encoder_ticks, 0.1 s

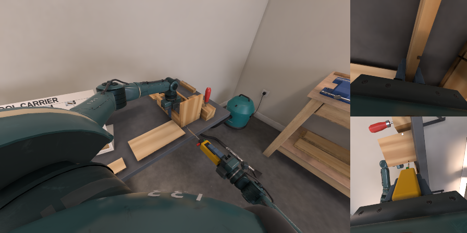R joints 29 23 -69 82 -6 20 -49, 443 90 47, 36 93 0, 0 0 -100, 42. L joints 69 44 -81 55 81 -76 -100, 561 392 27, 1 0 -100, 93 -36 0, 15. Torso joints 435. Base. Head 34 43. Camera 95 45 549, 60 41 -68, 57 -82 0
2381,2311,1259,2983,1979,2272,1490,42,2828,2546,1128,2673,2966,1180,912,15,435,0,0,2048,2440,2538

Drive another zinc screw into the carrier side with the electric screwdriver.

2386,2304,1257,2976,1979,2271,1493,32,2816,2537,1125,2655,2966,1195,905,1,434,0,0,2048,2440,2538
